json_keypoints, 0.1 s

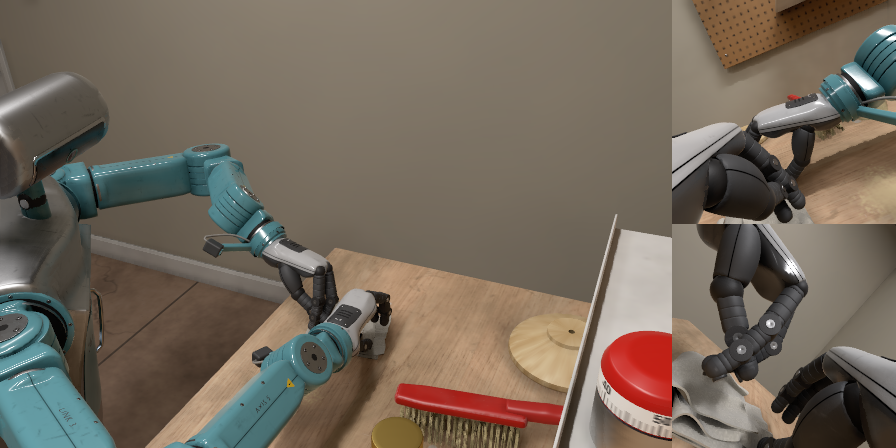R 596 -203 28, 49 39 -78, 61 49 63, 25, tips 15 26 124, 21 67 125, 4 67 126. L 518 -175 45, 2 -48 -88, -78 54 -32, 0, tips 14 -62 116, 21 -43 122, 5 -41 120. Camera 330 -939 642, 25 84 -48, 95 -31 -5
{"right": {"points": [537.7, -250.3, 121.3, 582.7, -214.0, 13.7, 610.1, -191.9, 42.2], "thumb": [15.2, 26.5, 124.1], "index": [21.0, 66.6, 124.9], "middle": [4.4, 67.0, 125.6]}, "left": {"points": [514.9, -117.3, 150.1, 509.7, -170.0, 42.0, 525.3, -180.7, 48.3], "thumb": [14.2, -62.5, 116.1], "index": [21.4, -43.0, 122.2], "middle": [4.8, -41.2, 120.1]}}

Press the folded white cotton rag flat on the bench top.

{"right": {"points": [538.0, -250.4, 120.5, 581.9, -214.8, 11.9, 611.4, -191.0, 42.5], "thumb": [14.9, 23.5, 125.2], "index": [21.4, 66.2, 125.4], "middle": [4.5, 67.2, 125.7]}, "left": {"points": [515.5, -117.4, 149.9, 510.1, -170.1, 41.8, 525.8, -180.8, 48.1], "thumb": [17.4, -69.2, 112.1], "index": [18.7, -32.8, 116.2], "middle": [4.7, -41.9, 120.0]}}
